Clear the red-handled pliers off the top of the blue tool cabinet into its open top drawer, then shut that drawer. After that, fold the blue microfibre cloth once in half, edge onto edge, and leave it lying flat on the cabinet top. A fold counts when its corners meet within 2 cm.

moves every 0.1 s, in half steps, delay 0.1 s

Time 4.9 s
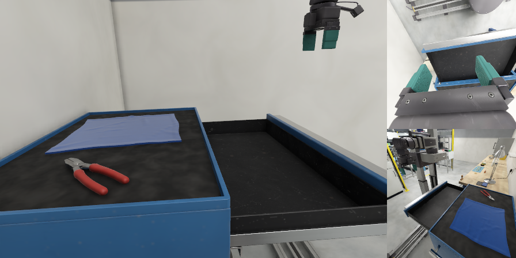C516 R601493439500600500506500400094e611444416

hold
B500495500
B500482499
B499465498
B499453497
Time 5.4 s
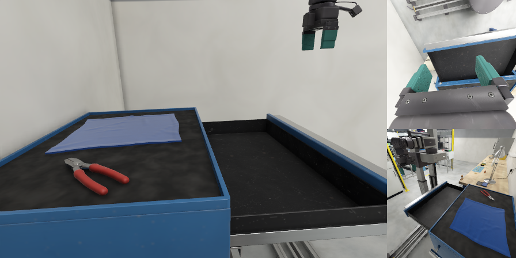C516 R601492442500600500506500400094e611444418

B500450497
B500457497
B500471498
hold
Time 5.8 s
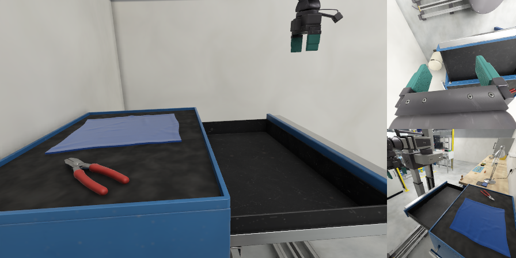C516 R601493464500600500505500400094e610444438

hold
hold
hold
hold
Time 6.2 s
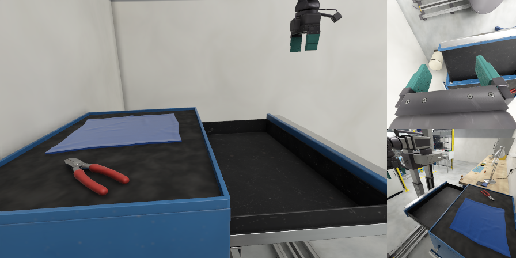C516 R601493463500600500505500400094e610444441

hold
hold
hold
hold
